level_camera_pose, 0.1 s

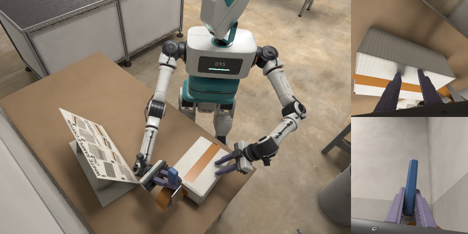R 21 793 336, 57 -65 -49, -63 3 -77, 22. L 221 952 474, -59 81 4, -7 0 -100, 40. Base. Camera 1853, 2 78 63, 100 -3 0
R505698334557435451437503423022 L555738369441581504493500400040 B500500500

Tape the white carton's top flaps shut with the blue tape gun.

R509701336558435451437503423000 L556741369443582504493500400040
